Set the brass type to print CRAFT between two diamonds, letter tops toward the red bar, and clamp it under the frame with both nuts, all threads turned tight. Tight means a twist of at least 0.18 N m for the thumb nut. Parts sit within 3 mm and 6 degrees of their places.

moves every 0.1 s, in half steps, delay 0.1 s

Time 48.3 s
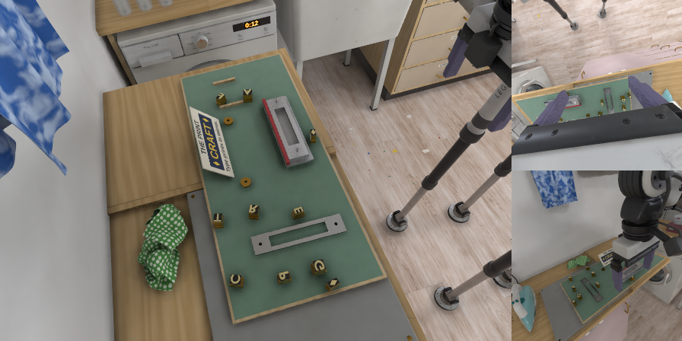C557 R577608346501600500527500404110e579590427

hold
B504497500
B514490500
B528481500
B539474500
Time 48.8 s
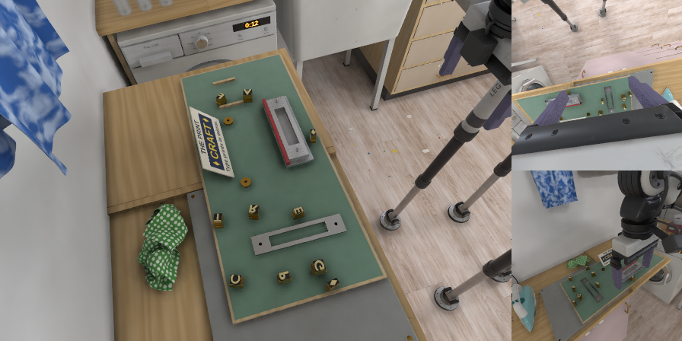C557 R574608347501600500527500404110e577590428

B546469500
B547468500
B543471500
B534477500
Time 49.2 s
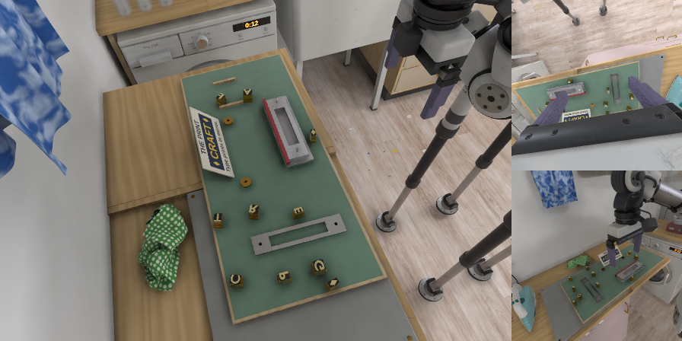C557 R552609355501600500527500404110e557590435

B521486500
hold
hold
hold
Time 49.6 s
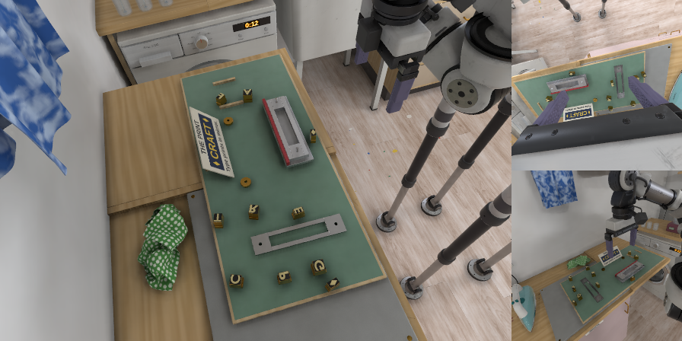C557 R543609358501600500527500404110e545590438

hold
hold
hold
hold
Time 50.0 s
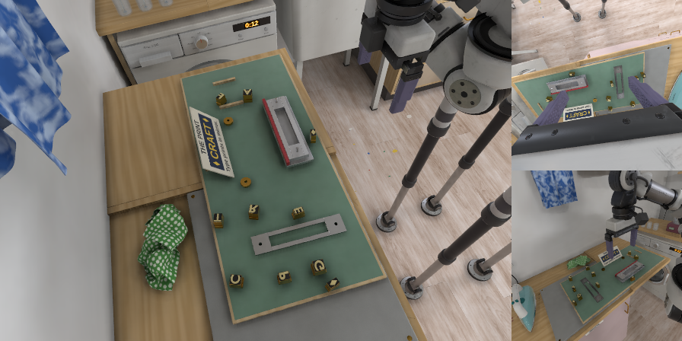C557 R544609357501600500527500404110e546590438

R495512487500514500495
R489524470500530500488
R486536456500538500500
R483542447500538500478
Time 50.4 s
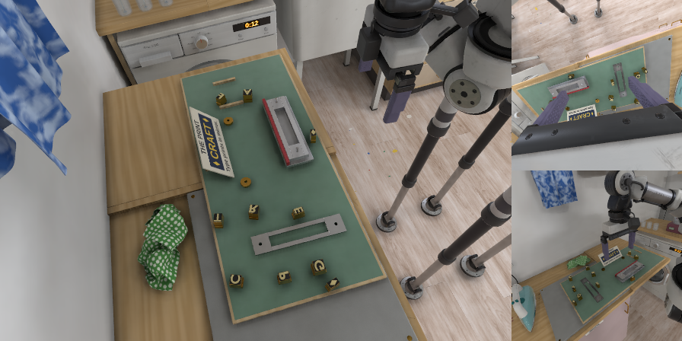C557 R542612354501600500514500401106e546588437

R480548437500538500500e478478463
R479554429498538501489e457494450
R482558426498538501500e439514441
R482558426498536501490e433528437
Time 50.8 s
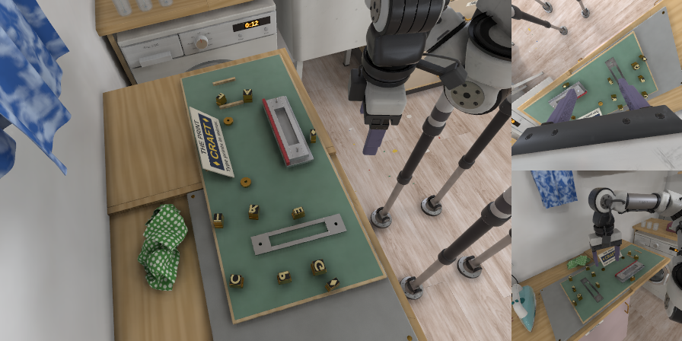C557 R538622340501600500487500401077e542584430

R480558426498536501500e430540429
R478560425498538501490e441532430
R477562423500538500500e444536426
R477562423500538500490
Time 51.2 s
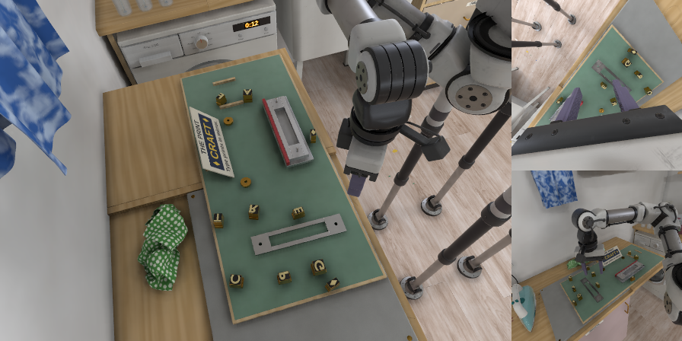C557 R534634325501600500461500408057e529590416

R476562421498538501500e462520429
R476558421499538503495e459536426
R476558421499536503500
R475558424498536501500
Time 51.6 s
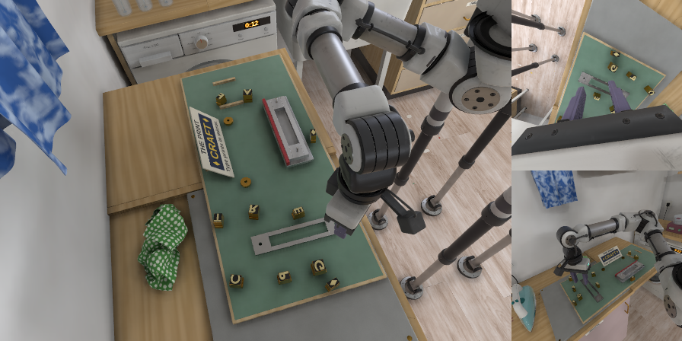C557 R529647310501600500438501422042e520595401

R476556432498538501500
R479556440498538501500
R484558450498532501500
R491560463498526501500
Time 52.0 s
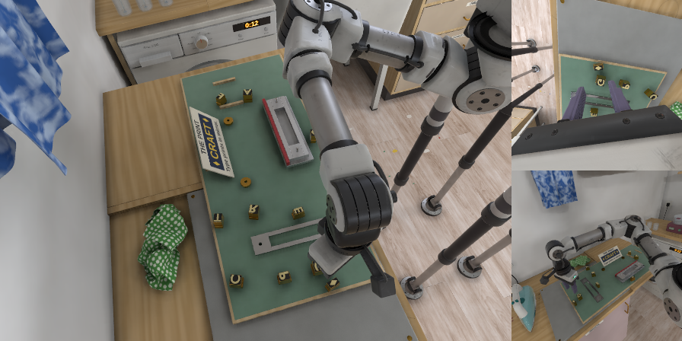C557 R524659296501600499420500441042e516599388

R498556482500516500500
R502548493
R503536497
R501526497
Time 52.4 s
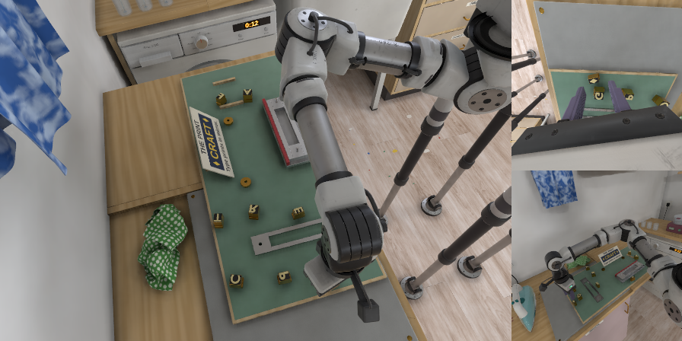C557 R524669293501600499414501449042e514603382

R500516500
hold
hold
hold
hold
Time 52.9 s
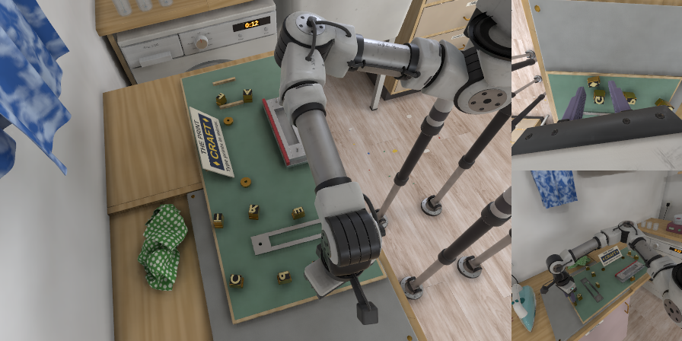C557 R524672292501600499414500449042e513605382

R503508503500500500503
R505516507500500500496
R505528509
R505534507500500500495
R504536505
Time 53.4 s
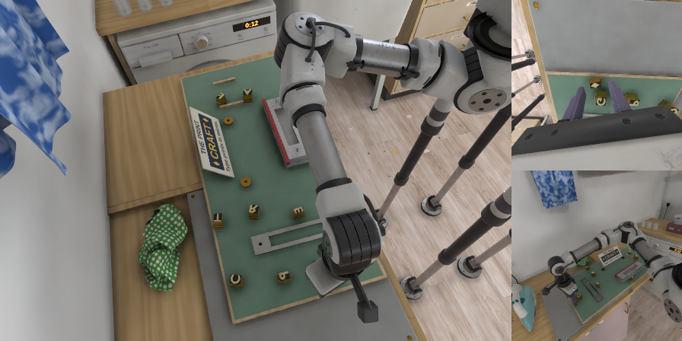C557 R525675293501600499414500449043e513606383

R503530503
R501520502
R499514503
hold
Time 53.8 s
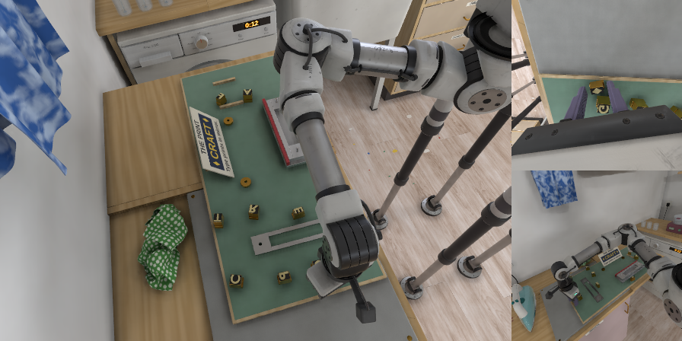C557 R525681294501600499414500448037e512609383

hold
R500500500500500500503
hold
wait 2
R500500500498500501503
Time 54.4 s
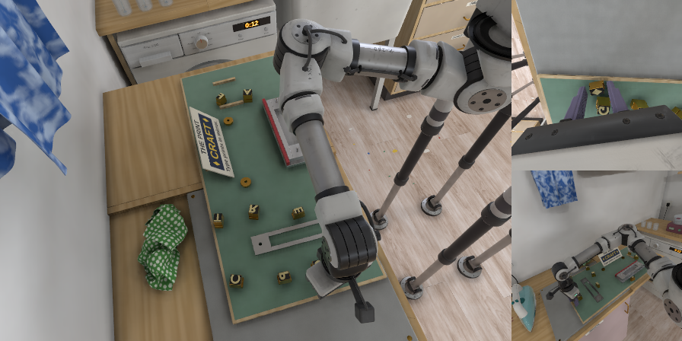C557 R525682294501600499414500448037e512610383

R500500500498500501496
hold
hold
hold
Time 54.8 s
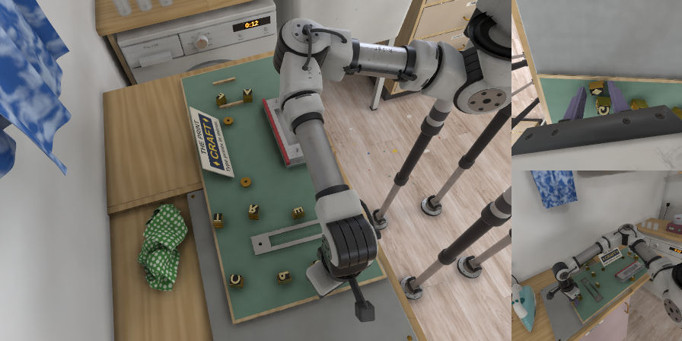C557 R525682295501600499414500448036e512610384

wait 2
R501500497
hold
R500500500
hold
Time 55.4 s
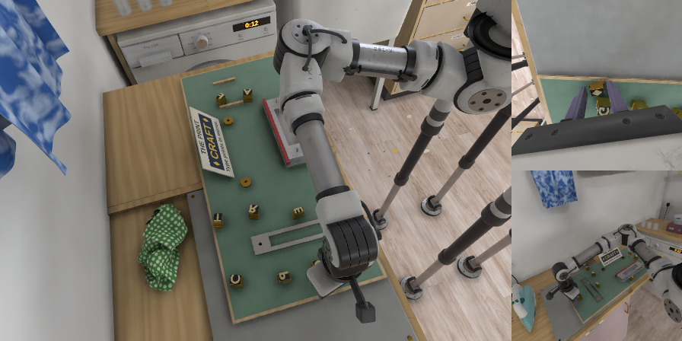C557 R525682294501600499414500448036e512610383

R500500500500500500496
hold
R500500500
R500500500500500500496
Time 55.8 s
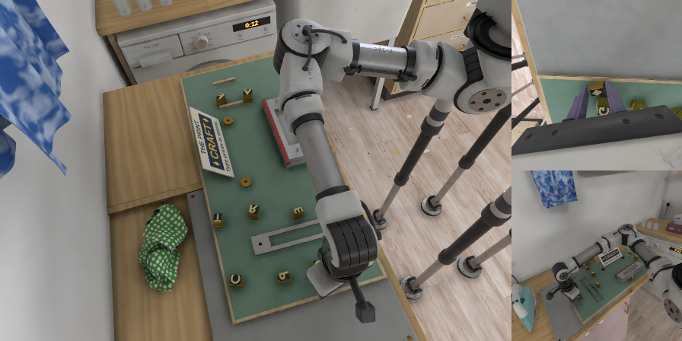C557 R525682294501600499414500448032e512610383

hold
R500500500500500500496
hold
R500500500500500500496
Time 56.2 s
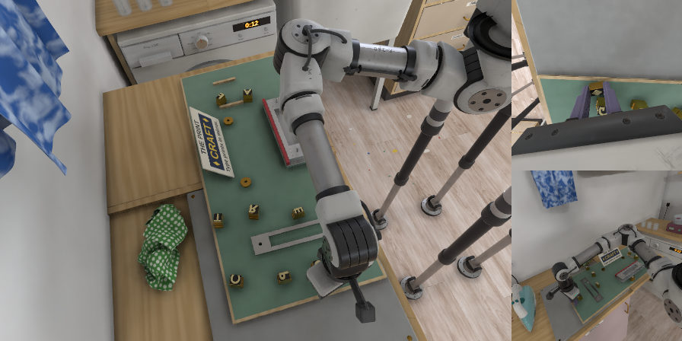C557 R525682294501600499414500448024e512610383

hold
R500500500
hold
R500500500500500500496
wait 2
R498486501
R498470501
R499452498
R501440502
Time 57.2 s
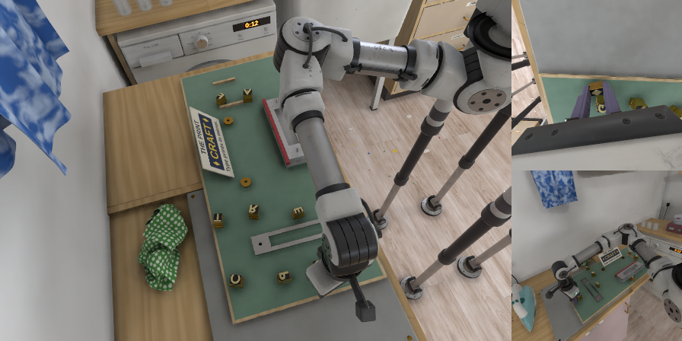C557 R525680294501600498414500448022e513608384

R499434522
R497438550502504499500e514474550
R491458575502508499500
R485480590500508500500
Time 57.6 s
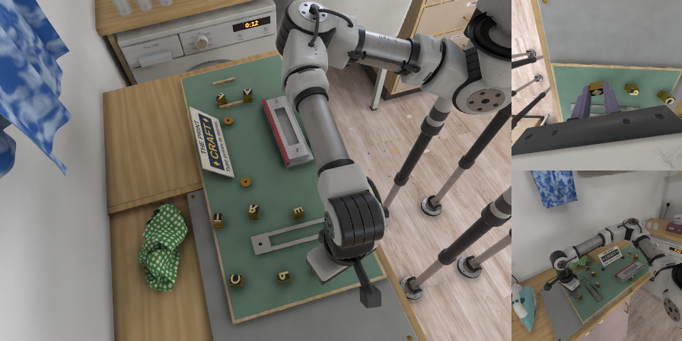C557 R525667299500600499414500449022e515602389

R482496598500510500500
R482502600502510499500
R484504597502510499500
R483504595500510500500
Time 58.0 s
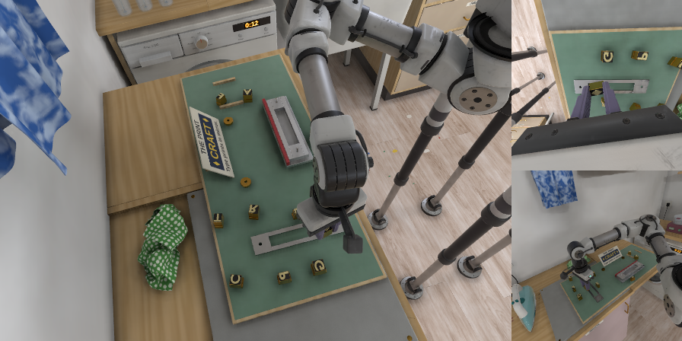C557 R521665318500600499411500455022e520602409

R482504598500510500500
R481502600502510499500
R482502600502510499500
R486504598502510499500
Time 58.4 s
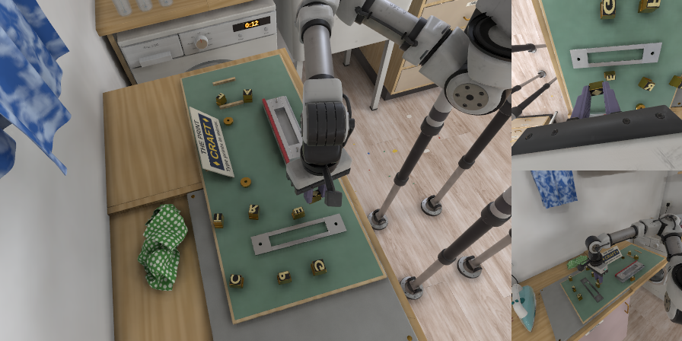C557 R518665338500600499408500462022e530603428

R486502596500510500500
R483498595500510500500
R479494595500510500500
R478492593502508499500
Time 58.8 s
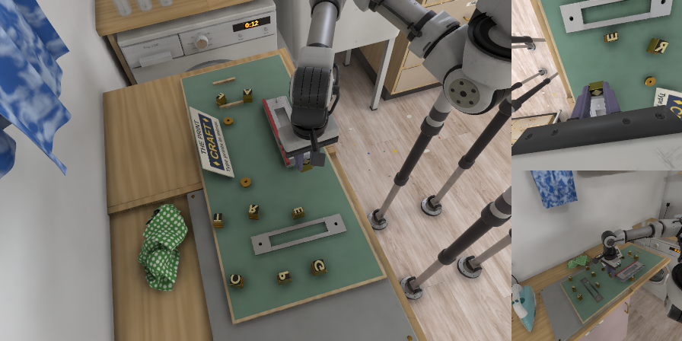C557 R515666358500600498405500468022e544606444

R480496588502506499500
R484502580
R487518564
R491532548
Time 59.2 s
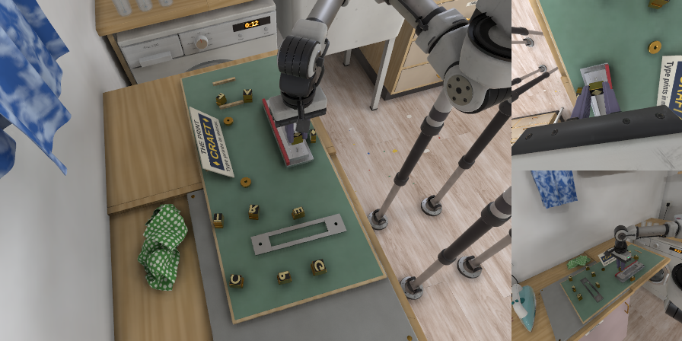C557 R511665376501600499404500473022e557609454

R494540525
R499540509
R500532500
R502522499
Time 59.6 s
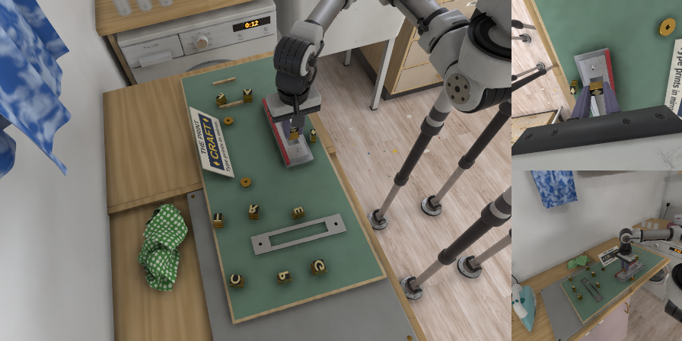C557 R510672383501600499404500473022e561613457

R502512499
hold
hold
hold
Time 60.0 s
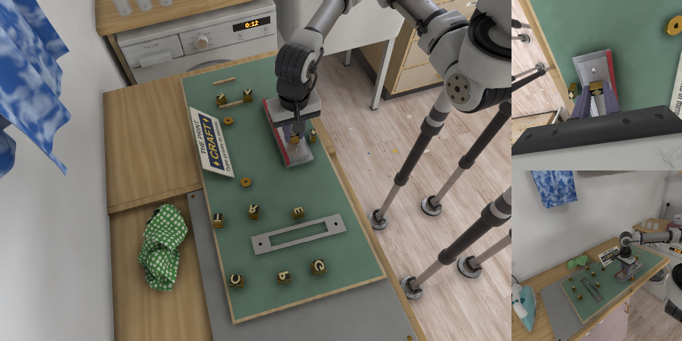C557 R510676383501600499404500473022e561615458

R498500501
R499502503
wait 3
R500502500
hold
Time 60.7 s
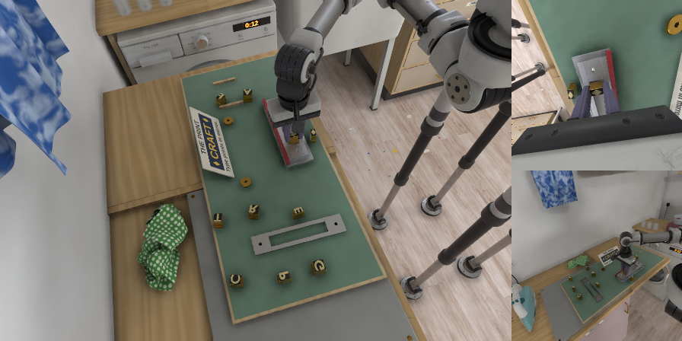C557 R510676383501600499404500473022e561615458

R500504500
R500506500
R500508500
R500508500
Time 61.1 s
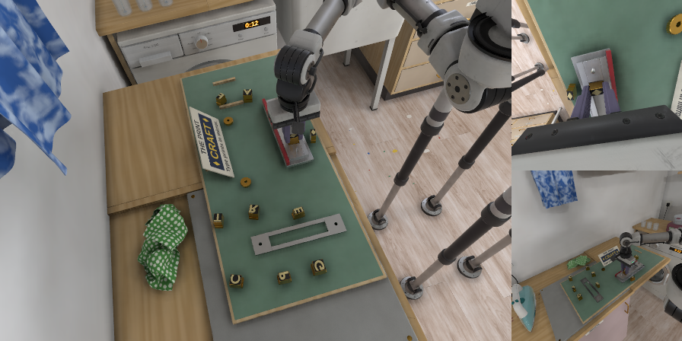C557 R510677383501600499404500473022e561615458

R500508500
R499508498
hold
R501502497
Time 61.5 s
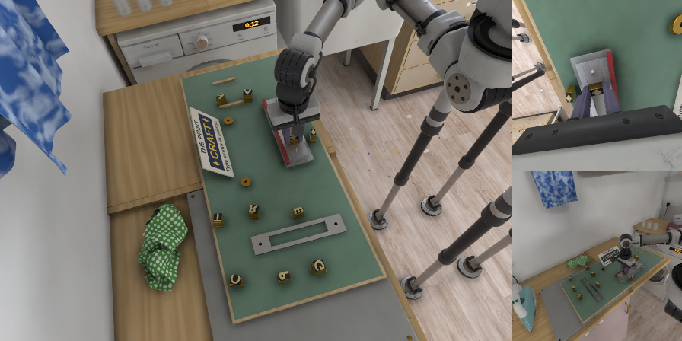C557 R510679383501600499404500473022e561616458

hold
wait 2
R499500498
hold
R499500498
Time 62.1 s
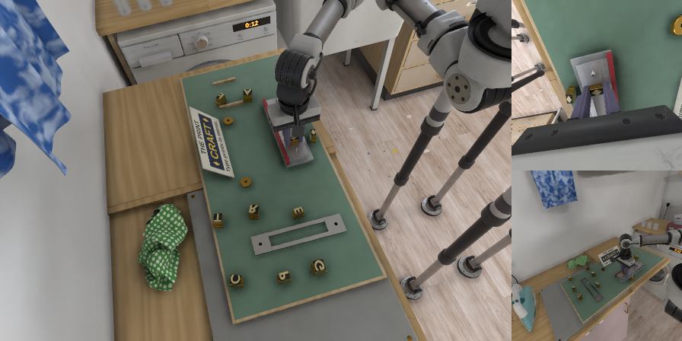C557 R510679383501600499404500473022e561616458

R499502498
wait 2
R501500497498500501515
R501500497498500501511
hold
